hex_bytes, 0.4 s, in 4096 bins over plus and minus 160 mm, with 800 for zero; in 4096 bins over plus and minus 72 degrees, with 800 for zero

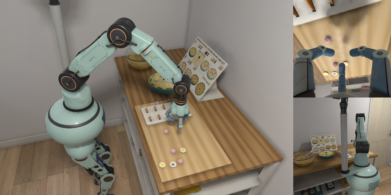R 161 822 785, 0 100 0, 89 0 -46, 42, tips 0 -29 132, 25 14 132, -25 14 132. Base. Camera 921, 0 63 77, 100 0 0

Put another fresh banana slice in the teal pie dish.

477AC39C48098077DAB37800800800800800800800800800800800800
